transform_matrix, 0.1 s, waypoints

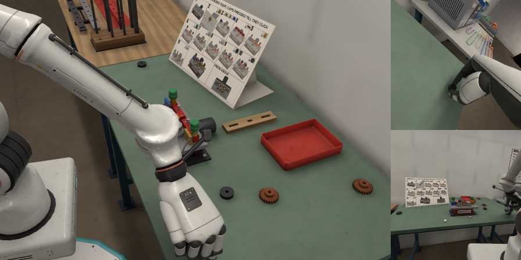R 476 -223 30, 0 0 -100, 35 -94 0, 8, tips 21 45 176, 22 86 178, 9 64 89, -15 60 80, -31 60 72. Base. Camera 358 -676 755, 17 75 -64, 98 -22 0
matrix: 0.937 0.351 0.000 0.476 0.351 -0.937 0.000 -0.223 0.000 0.000 -1.000 0.030; gripper: 0.008; thumb: 0.021 0.045 0.176; index: 0.022 0.086 0.178; middle: 0.009 0.064 0.089; ring: -0.015 0.060 0.080; little: -0.031 0.060 0.072
base: 0.000 0.000 0.000

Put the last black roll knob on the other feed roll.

matrix: 0.937 0.349 0.003 0.476 0.349 -0.937 -0.003 -0.223 0.002 0.004 -1.000 0.034; gripper: 0.000; thumb: 0.023 0.061 0.172; index: 0.025 0.069 0.173; middle: 0.009 0.063 0.089; ring: -0.014 0.060 0.080; little: -0.030 0.059 0.073
